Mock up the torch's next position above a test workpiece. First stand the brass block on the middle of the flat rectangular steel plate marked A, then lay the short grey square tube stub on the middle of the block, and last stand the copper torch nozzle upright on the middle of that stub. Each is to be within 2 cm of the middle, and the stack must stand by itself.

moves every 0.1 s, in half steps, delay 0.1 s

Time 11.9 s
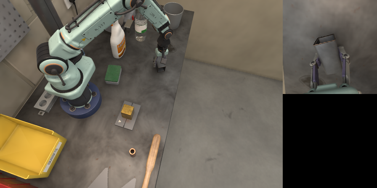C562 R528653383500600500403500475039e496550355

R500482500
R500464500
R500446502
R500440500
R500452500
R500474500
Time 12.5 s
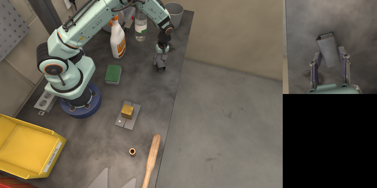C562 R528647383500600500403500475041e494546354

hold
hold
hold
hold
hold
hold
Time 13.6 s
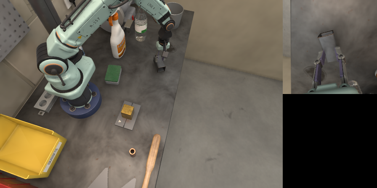C562 R528643383500600500403500475025e493544353

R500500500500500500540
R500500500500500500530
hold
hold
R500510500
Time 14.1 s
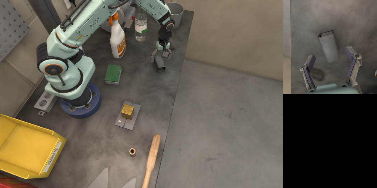C562 R528643383500600500403500475072e493544353

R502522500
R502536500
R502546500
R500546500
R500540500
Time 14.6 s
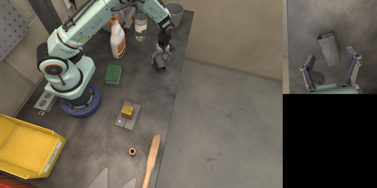C562 R528648383500600500403500475072e494547354

R500528500
hold
hold
R500502500500500500460
R500500500500500500460
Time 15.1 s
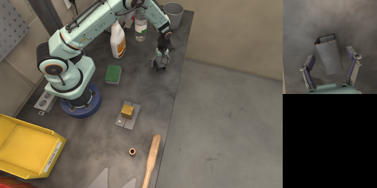C562 R528653383500600500403500475072e496550355

R498500500500500500460
R498500500500500500460
hold
hold
R500500500
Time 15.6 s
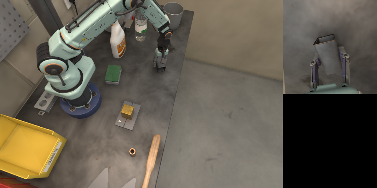C562 R528653383500600500403500475039e496550355

R500486500
R500468500
R502448502
R502438500
R500448500
R500468500
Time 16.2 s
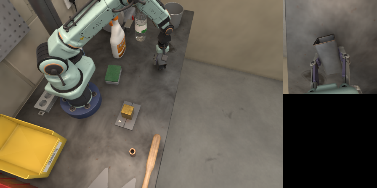C562 R528647383500600500403500475039e494546354

hold
hold
hold
hold
R496484492500492500500
R489470477500482500500
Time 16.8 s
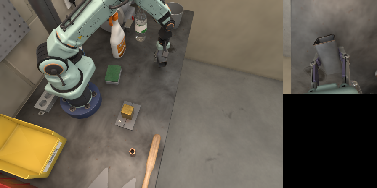C562 R528644383500600500403500475039e493544353

R475452450500468500500
R458442423500458500500
R446440401500452502500
R436444386500450502500
R433454378500448502500
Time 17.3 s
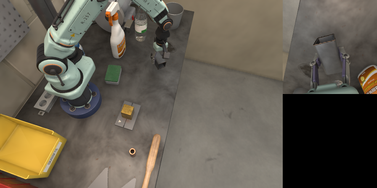C562 R523635373501600500410501456039e486534347

R429464372500448500500
R427472370500448502500
R427478370500448502500
R427486368498448502500
R427492368498448500500
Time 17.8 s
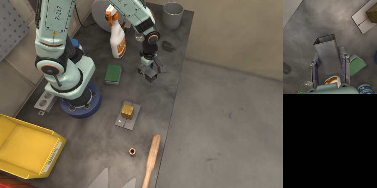C562 R509628348500600500431501427039e471522336

R427502368500448500500
R427510372500450500500
R435522384500456502500
R445530405500466504500
R463536438500478504500
